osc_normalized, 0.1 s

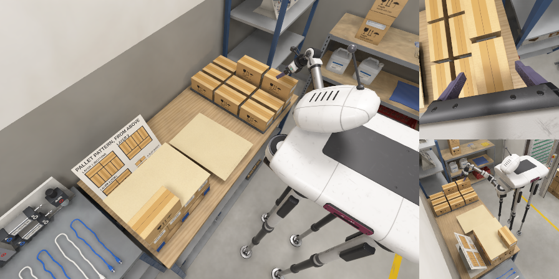R 518 -606 1118, 56 -2 -83, -4 -100 0, 110. Base. Camera 173 598 2081, 34 -45 -83, -79 -61 0

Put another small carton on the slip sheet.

[-0.005, -0.001, -0.060, 0.000, 0.000, 0.000, -1.00, 0.000, 0.000, 0.000]
